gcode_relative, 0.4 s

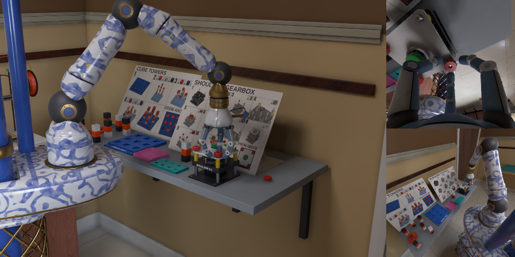R 489 -165 109, 0 0 -100, -58 -81 0, 37, tips 0 -27 147, 23 13 146, -23 14 146. Base. Camera -137 -1352 583, 40 87 -28, 91 -41 0

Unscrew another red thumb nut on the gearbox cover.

G91 G1 X0.2 Y0.1 Z-0.5 A0.2 B0.0 C-47.2 S31.0
M100 (thumb) 0.0 3.1 -1.0
M100 (index) -4.1 -2.1 -0.9
M100 (middle) 3.1 -2.0 -1.0
